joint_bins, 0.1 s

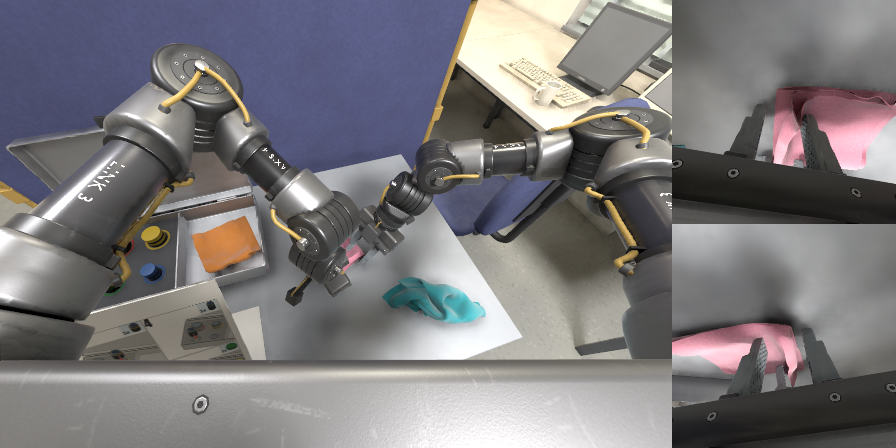R joints 83 26 -109 106 -45 8 36, 416 -55 19, -23 48 -85, -76 -63 -15, 39. L joints 94 -8 -121 123 -65 -28 160, 361 6 18, 25 -11 -96, 83 54 15, 39. Torso joints 714. Base. Head 0 56. Camera 118 -1 598, 56 0 -83, 0 -100 0

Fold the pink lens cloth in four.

128 128 127 127 129 128 126 78 128 127 127 128 127 125 130 78 128 128 128 128 128 128
